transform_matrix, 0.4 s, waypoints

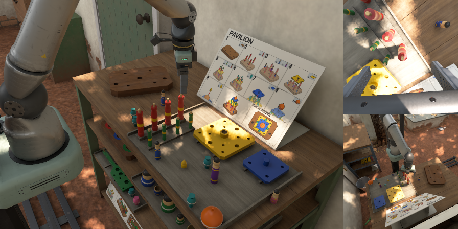R 515 -44 1042, 0 0 -100, 51 86 0, 108. Base. Camera -2 -743 1533, 46 67 -59, 83 -56 0
matrix: -0.863 0.505 0.002 0.515 0.505 0.863 -0.005 -0.044 -0.004 -0.003 -1.000 1.042; gripper: 0.108
base: 0.000 0.000 0.000

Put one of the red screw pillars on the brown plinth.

matrix: -0.864 0.504 0.002 0.515 0.504 0.864 -0.005 -0.041 -0.004 -0.003 -1.000 1.011; gripper: 0.051
